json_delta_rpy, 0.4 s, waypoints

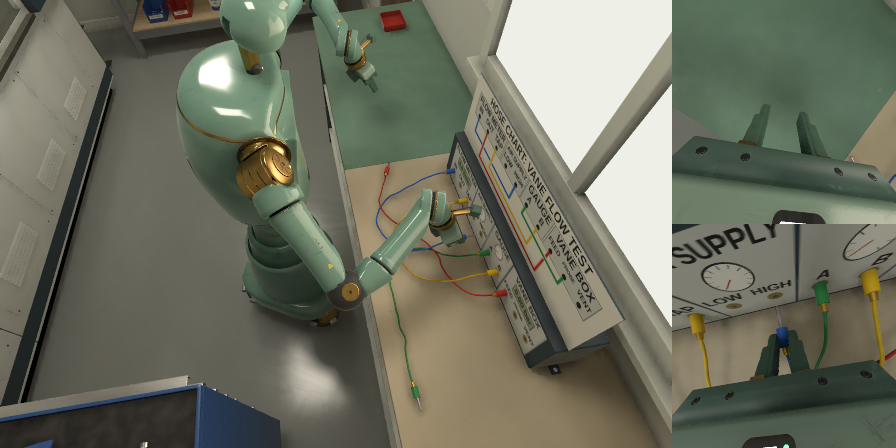R 552 -310 877, 50 0 -86, 0 -100 0, 14. L 413 282 969, 38 18 -91, 42 -91 0, 38. Base. Camera 200 -803 1813, 1 54 -84, 99 -14 -8

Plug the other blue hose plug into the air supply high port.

{"right": {"position": {"x": 20.0, "y": 1.3, "z": 2.1}, "grip": 0.00}, "left": {"position": {"x": 0.0, "y": 0.1, "z": 0.0}}, "base": {"forward": 0.2, "left": 0.0, "turn_left": 0.0}}
